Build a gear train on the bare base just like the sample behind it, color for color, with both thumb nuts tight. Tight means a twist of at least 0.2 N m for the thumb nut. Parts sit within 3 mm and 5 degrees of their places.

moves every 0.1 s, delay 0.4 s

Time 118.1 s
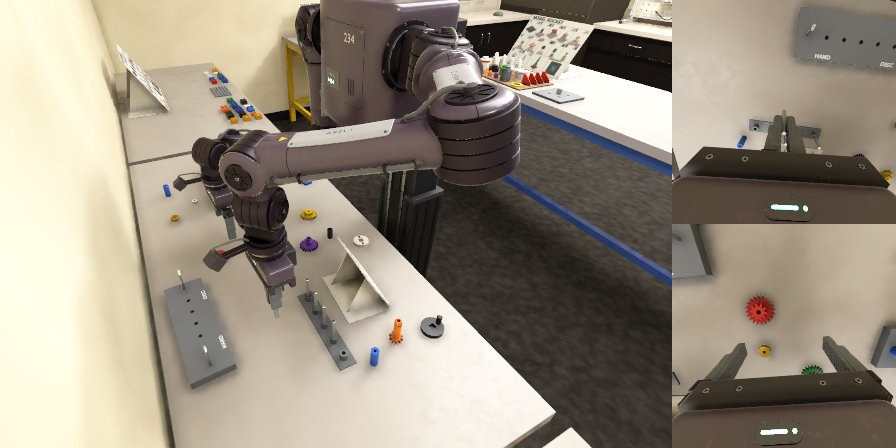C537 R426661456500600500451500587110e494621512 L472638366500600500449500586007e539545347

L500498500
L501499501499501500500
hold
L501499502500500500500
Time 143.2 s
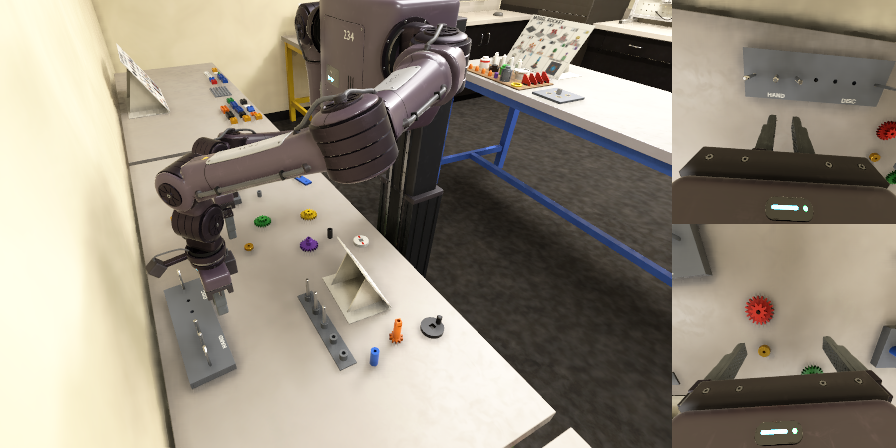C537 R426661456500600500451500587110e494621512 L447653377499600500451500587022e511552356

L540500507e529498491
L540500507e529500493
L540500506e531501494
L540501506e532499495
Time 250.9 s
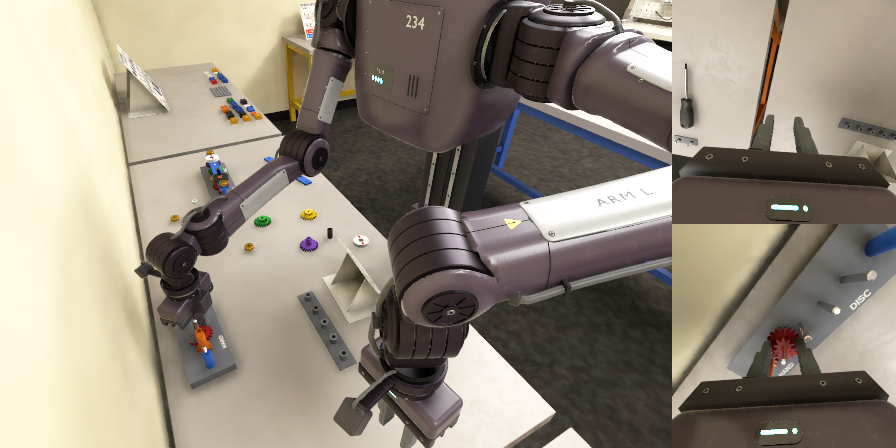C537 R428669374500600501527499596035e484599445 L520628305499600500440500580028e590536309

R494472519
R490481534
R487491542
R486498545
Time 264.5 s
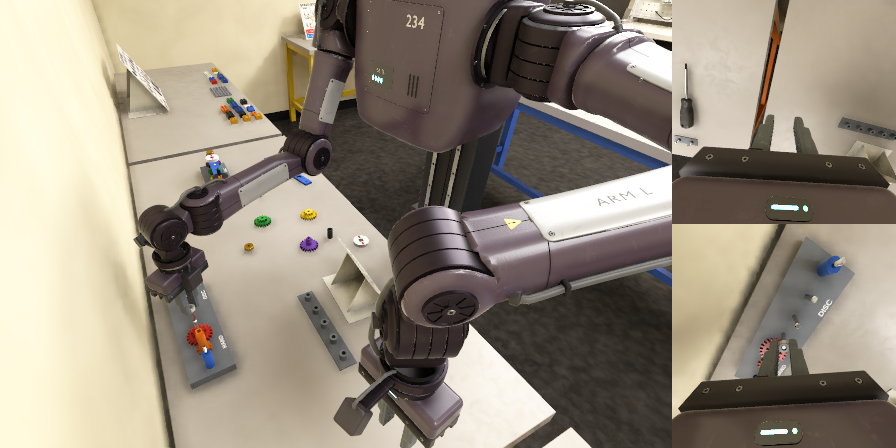C537 R424662383499600501543500590015e486601450 L520628305499600500440500580028e590536309

R500504501
R500504502
R501505502
R501505502
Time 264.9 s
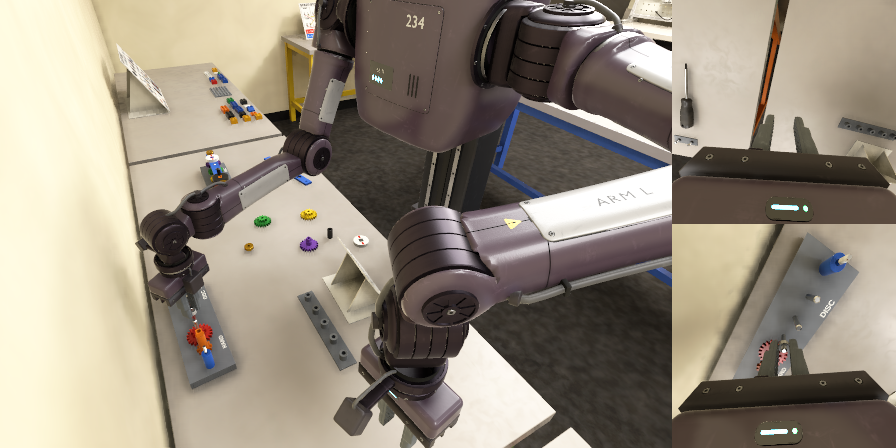C537 R424664383499600501543500590015e485601450 L520628305499600500440500580028e590536309

R500504501
R500504501
R500505502
R500504502
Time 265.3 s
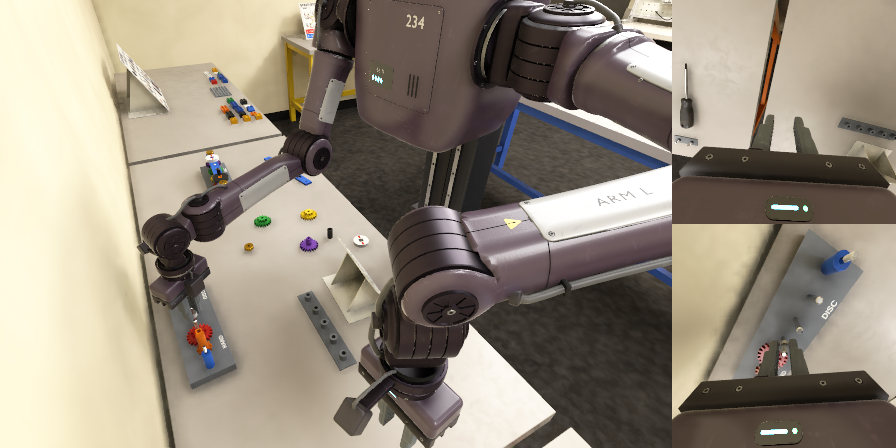C537 R424667383499600501543500590015e485601449 L520628305499600500440500580028e590536309

R500502501
R500501501
R500501501
R500502501
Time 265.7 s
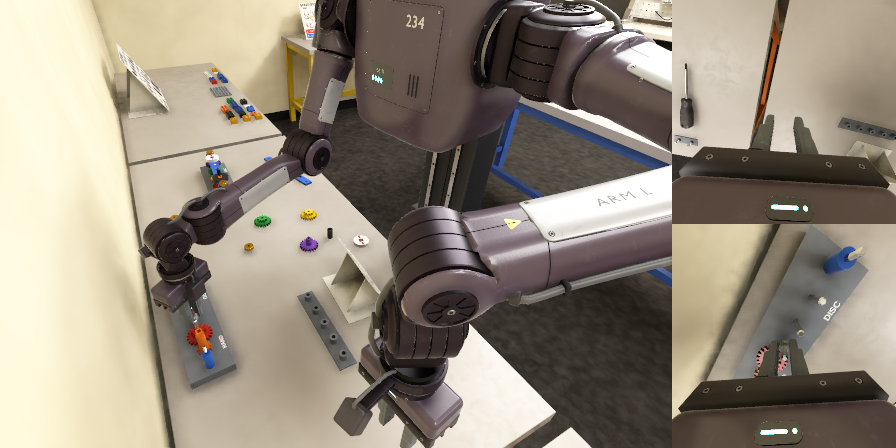C537 R424669383499600501543500590015e485601449 L520628305499600500440500580028e590536309

hold
R500501501
R501501502
R501501502
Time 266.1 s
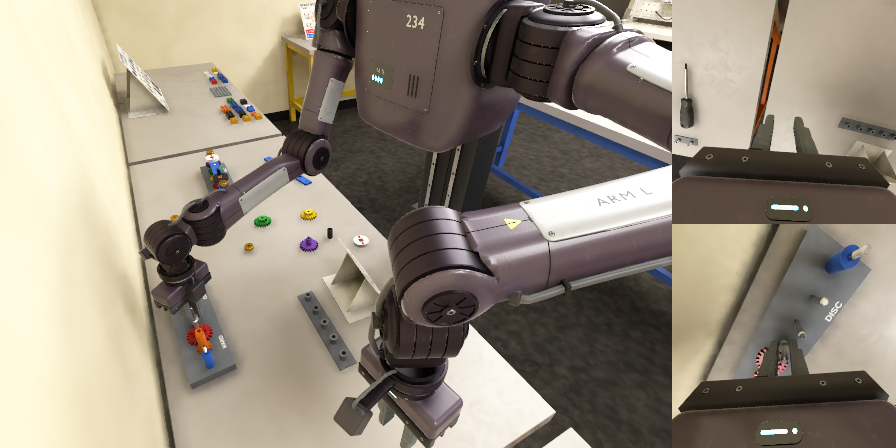C537 R423670383499600501543500590015e485601449 L520628305499600500440500580028e590536309

hold
hold
hold
R500499501500500500515
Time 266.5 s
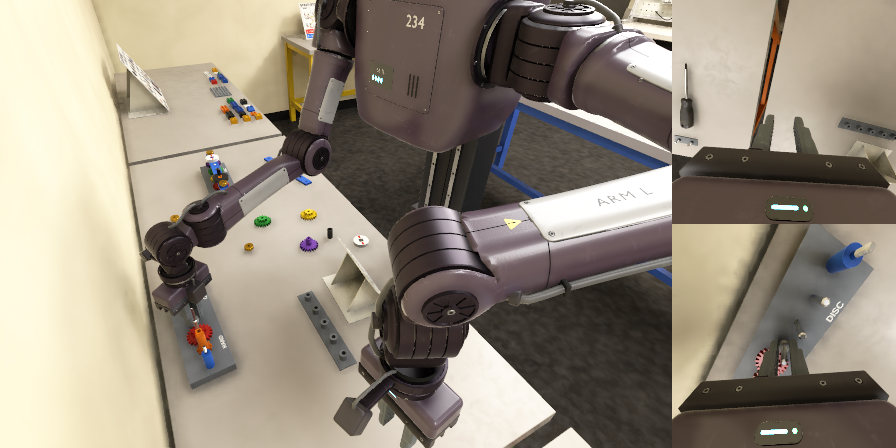C537 R424671383499600501543500590015e485601449 L520628305499600500440500580028e590536309

R500499501500500500506
hold
hold
hold
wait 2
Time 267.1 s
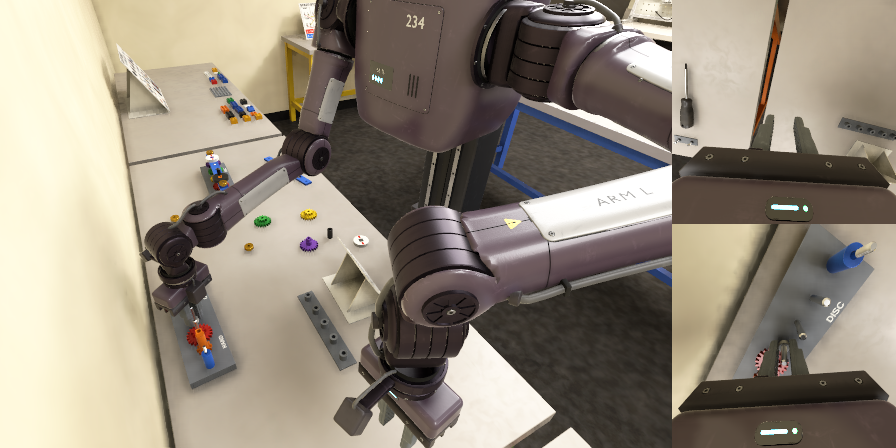C537 R424671383499600501543500590018e485601449 L520628305499600500440500580028e590536309

hold
R500494502
R501488502
R501482501
R500478502
R500473507
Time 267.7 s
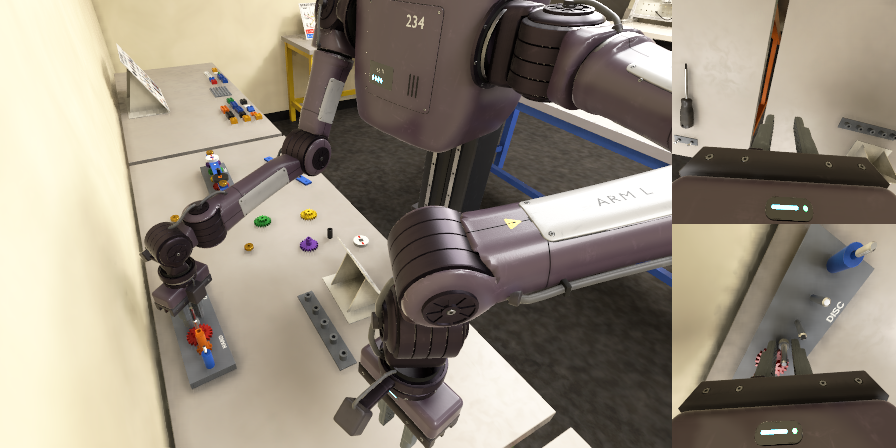C537 R424671383499600501543500590021e485601449 L520628305499600500440500580028e590536309

R502472514500500500503
R503482529500501499500
R503495543500502499505
R504502549500502500500
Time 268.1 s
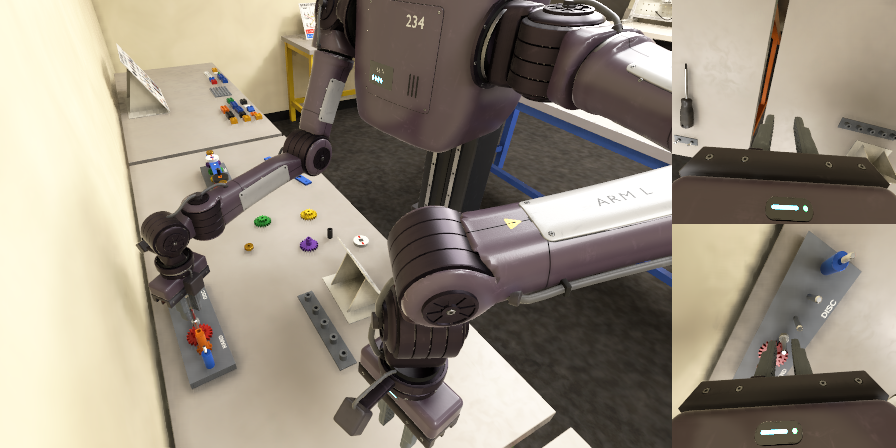C537 R423662383499600501543500590021e486602451 L520628305499600500440500580028e590536309

R504504548500502500503
R504505548
R504504548500502500500
R504504548
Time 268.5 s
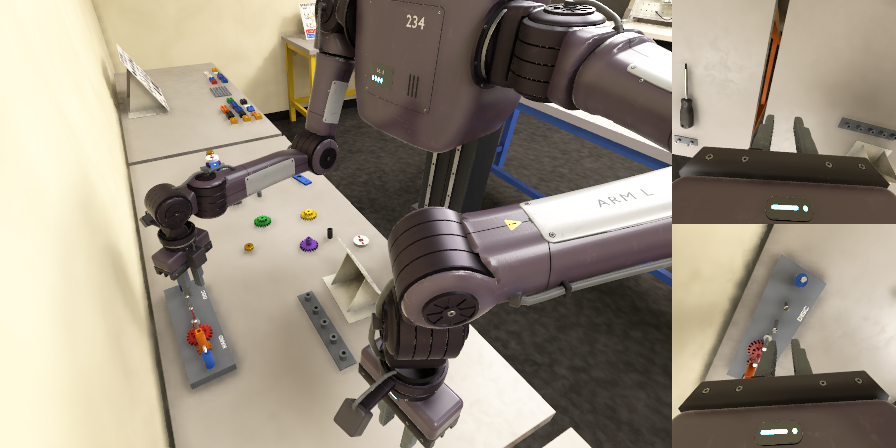C537 R425656397500600500545500589026e493606461 L520628305499600500440500580028e590536309

R505504548501502500504
R505504548
R505504548500502500500
R505504548
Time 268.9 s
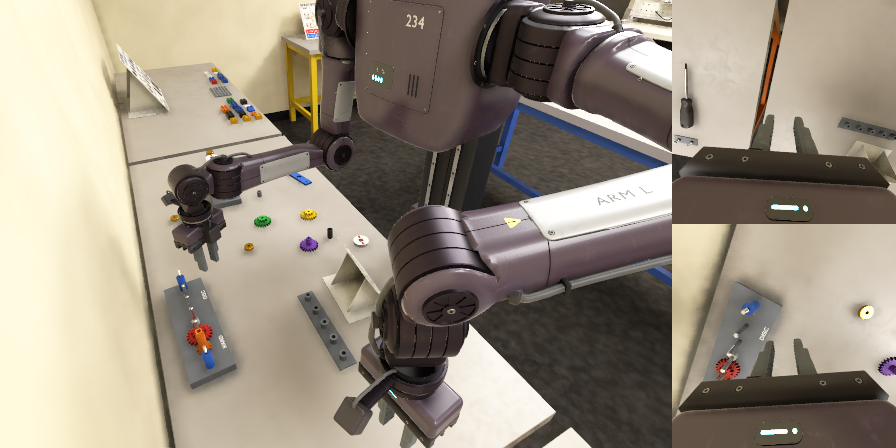C537 R427657416499600500547500588027e501608469 L520628305499600500440500580028e590536309

R504504548500502500503
R504504548
R505503545501501500500
R503502528501501500500
